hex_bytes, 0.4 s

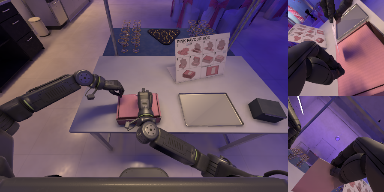R -13 437 341, -5 57 82, -3 -82 57, 0, tips 10 37 103, 18 42 105, 3 45 106, -10 35 100, -23 40 91. L -129 489 371, 20 98 5, -94 20 -26, 0, tips 12 -41 102, 18 -40 105, 4 -41 105, -10 -42 102, -23 -44 92. Base. Head 0 53. Camera 1415, 0 80 60, 100 0 0

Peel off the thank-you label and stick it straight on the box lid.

7F37FB802800800800FFF8008008008008008008027E27E98008008008008008008037F3800800800800FFF800800800800800800800800800800800800800800800800800800800800
